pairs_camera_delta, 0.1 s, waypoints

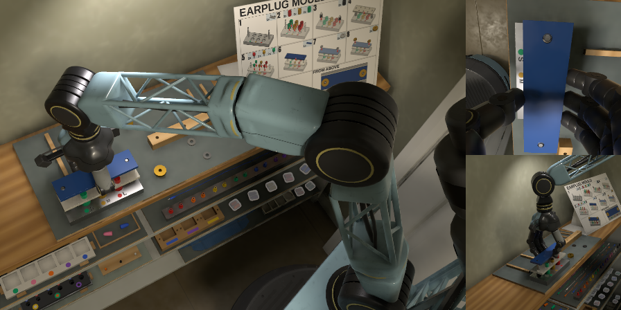R -300 40 1097, -12 49 86, -52 -77 37, 44, tips 0 -34 175, 30 33 178, 0 33 178, -30 33 177. Camera 1108, 12 -49 -86

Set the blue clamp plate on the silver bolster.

position x=-1 y=+3 z=+5 rotation rx=-0.2 ry=+0.1 rz=-0.2 grip=-15 thumb thumb_x=+0 thumb_y=+20 thumb_z=-6 index index_x=+0 index_y=-12 index_z=-3 middle middle_x=+0 middle_y=-12 middle_z=-3 ring ring_x=+0 ring_y=-11 ring_z=-2
